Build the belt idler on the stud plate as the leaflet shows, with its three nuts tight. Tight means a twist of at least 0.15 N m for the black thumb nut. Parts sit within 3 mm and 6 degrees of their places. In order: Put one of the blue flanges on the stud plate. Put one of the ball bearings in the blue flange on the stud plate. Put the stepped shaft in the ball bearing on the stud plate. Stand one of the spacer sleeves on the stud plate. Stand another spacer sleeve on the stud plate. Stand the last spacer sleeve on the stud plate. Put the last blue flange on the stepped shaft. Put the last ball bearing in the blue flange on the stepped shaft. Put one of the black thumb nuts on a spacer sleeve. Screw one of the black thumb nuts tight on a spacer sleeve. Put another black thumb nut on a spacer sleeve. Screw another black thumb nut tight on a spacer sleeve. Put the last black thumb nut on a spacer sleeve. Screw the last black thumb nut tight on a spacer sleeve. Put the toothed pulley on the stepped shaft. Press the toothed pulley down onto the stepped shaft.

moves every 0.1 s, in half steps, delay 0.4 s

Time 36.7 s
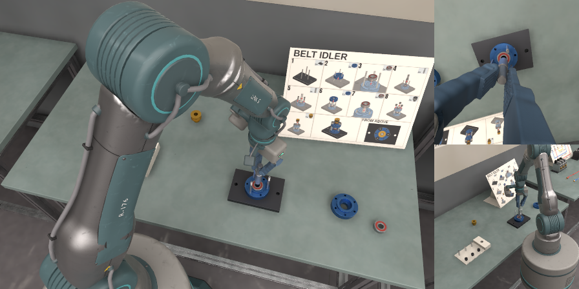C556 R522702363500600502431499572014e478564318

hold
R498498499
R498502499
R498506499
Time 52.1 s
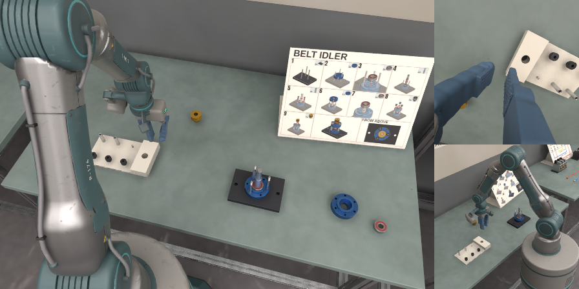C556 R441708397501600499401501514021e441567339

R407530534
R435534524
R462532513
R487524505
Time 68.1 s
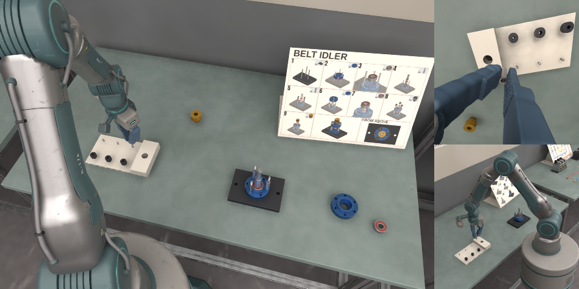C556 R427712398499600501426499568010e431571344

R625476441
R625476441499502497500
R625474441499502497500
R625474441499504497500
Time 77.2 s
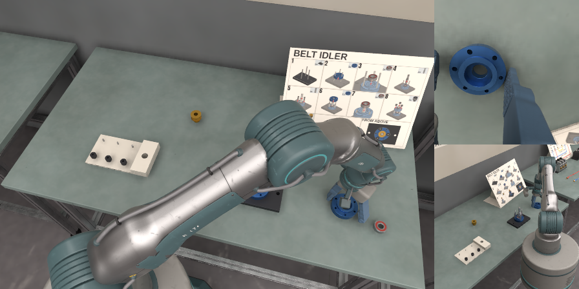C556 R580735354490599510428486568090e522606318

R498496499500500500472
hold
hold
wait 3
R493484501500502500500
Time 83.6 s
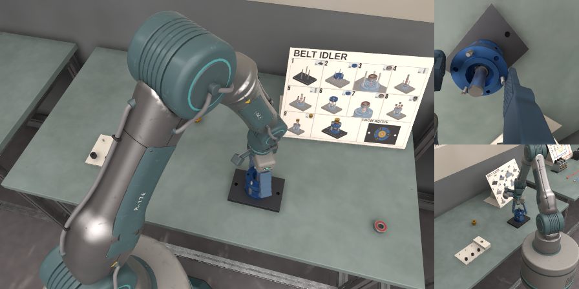C556 R521716372497599513477486596090e486572326

R498458499
R521444490
R558452473500502500500
R594474459500506500500
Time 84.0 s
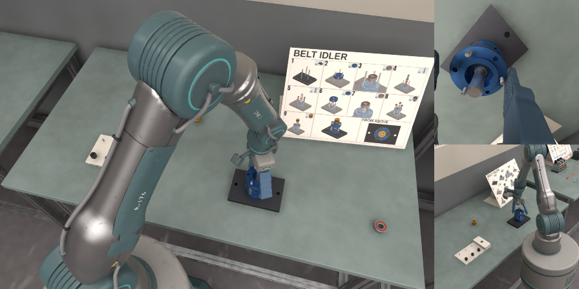C556 R521716372497599513477487596090e486573327

R611494452498506499500
R613506451498506499500
R613512451498504499500
R614514449498504499500
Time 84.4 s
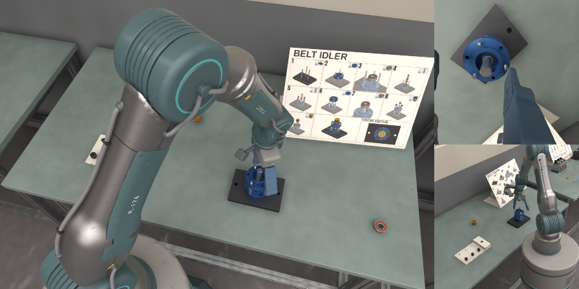C556 R526708370498599513477486596090e484569322

R614516449496506498500
R613518451
R613518451499506497500
R613518451499506497500
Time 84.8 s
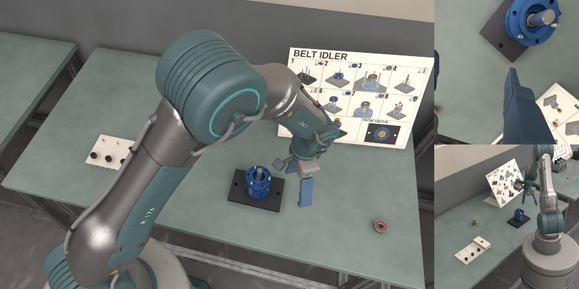C556 R549708361498599513481487597090e496575317

R613518451499506497500
R612522453498504499500
R612526453498504499500
R602530457499504497500
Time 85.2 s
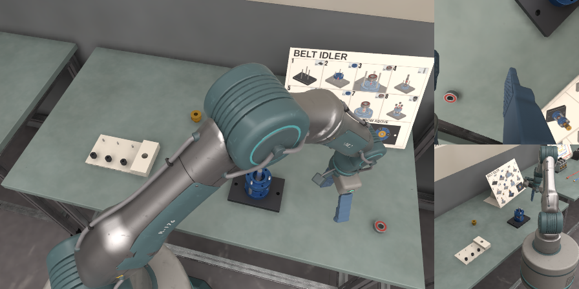C556 R573712351498599511484488598090e509585313

R586534462
R558532473
R531530486
R511520496
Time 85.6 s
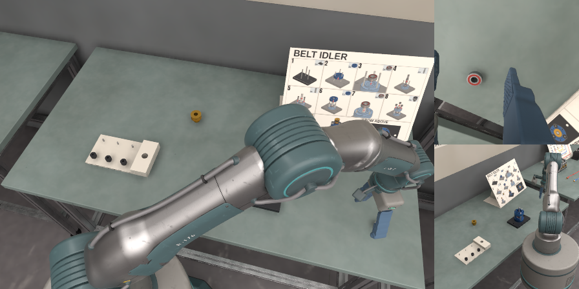C556 R597717342498599511488489599090e522600309

R500510500
R498500499
hold
hold
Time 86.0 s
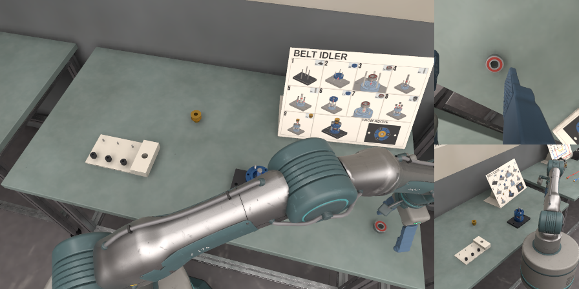C556 R610724336498599511488489599090e530614306

hold
R504520502500500500460
R510540503499502502460
R507548499499502502460
R502530496500500500460
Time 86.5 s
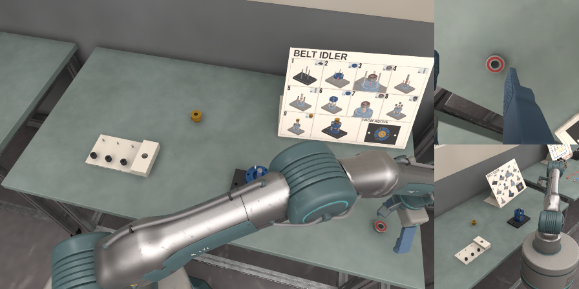C556 R611726336499599510488490599090e530615306

R496512494501500498478
R497502496
hold
hold
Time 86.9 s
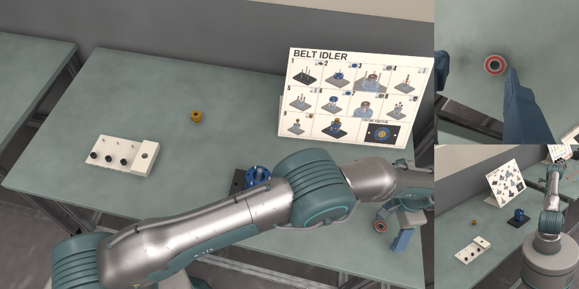C556 R612733336498599510489490599069e533622307

hold
hold
hold
R496496498500500500481
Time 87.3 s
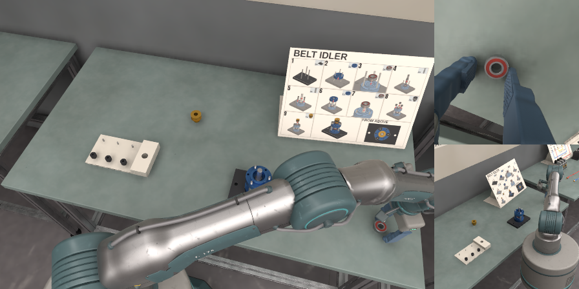C556 R612734336499599510489490599047e533623306

hold
hold
hold
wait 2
R490484502500500500494
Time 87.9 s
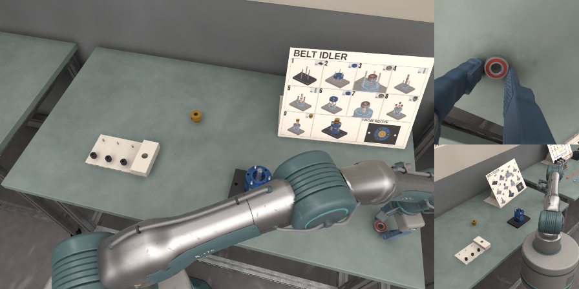C556 R612734336499599510489490599034e533623306

R479460505500504500500
R453436515500508500500
R421428525500512500500
R395432537500516500500
R384438541500518500500
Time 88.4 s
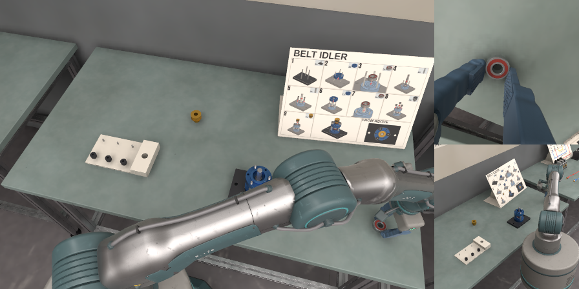C556 R612733336498599510490490599034e533622306

R379442541500516500500
R380446539499516502500
R380448539499516502500
R379450541499516502500
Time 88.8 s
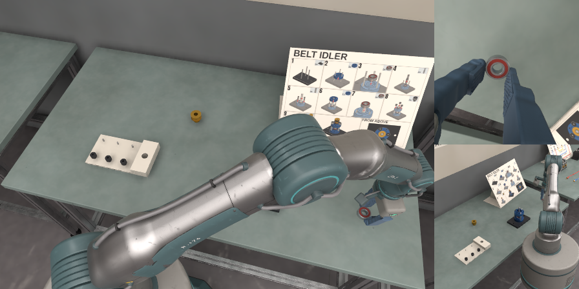C556 R595720342501599511499489599034e524603309

R377450542499516502500
R377450542501516503500
R379452541501516503500
R379456541501516503500
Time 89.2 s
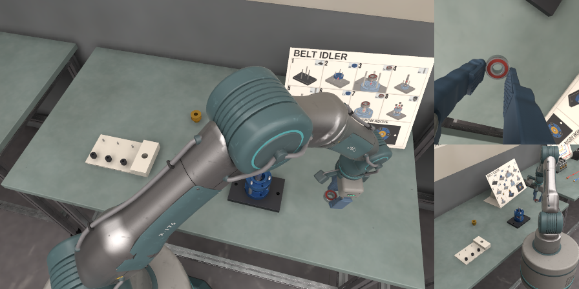C556 R572710350502599510511490599034e508583312

R384464541499514502500
R395474537499508502500
R420490527499504502500
R452508516
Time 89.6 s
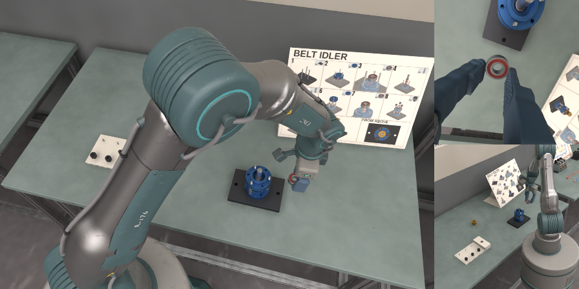C556 R547701358503599510522489597034e492570314

R477514506
R492508503
hold
hold
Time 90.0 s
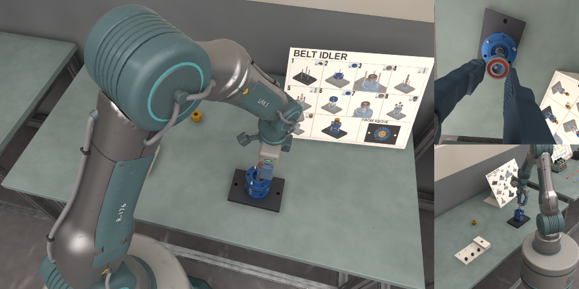C556 R528697365504599509528490596034e478563315

hold
R498500499503500499500
R499504497
R499506497503500499500
R499508497503500499500
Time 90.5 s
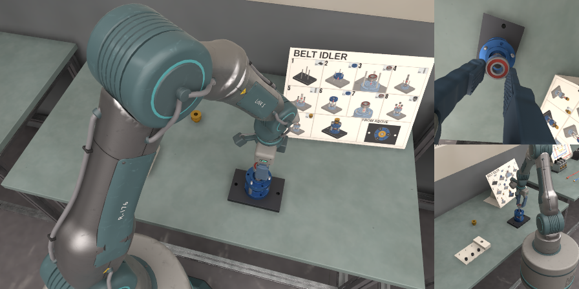C556 R527699366503599510528490596034e478564317

R498508499
R498508499
R498506499
R496506498
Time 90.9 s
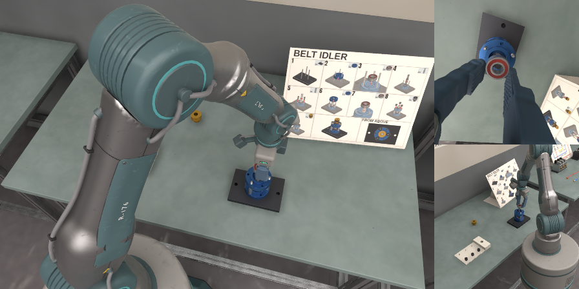C556 R527700366503599511528489595034e479564317

R496504498
hold
hold
hold
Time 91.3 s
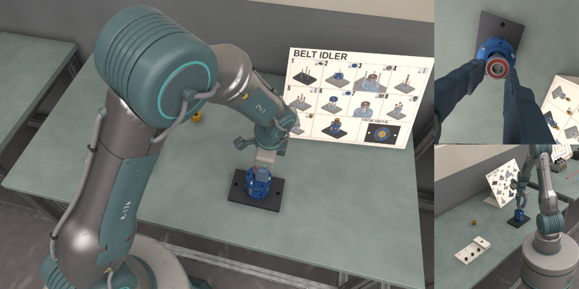C556 R527702366503599512528488595034e480565317

R496516498
R496532498
R496536498
R498526499
hold
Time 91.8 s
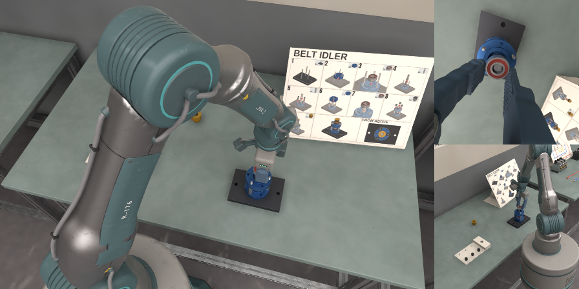C556 R527703366503599512528488595034e480565318

hold
hold
hold
R498498499500500500510
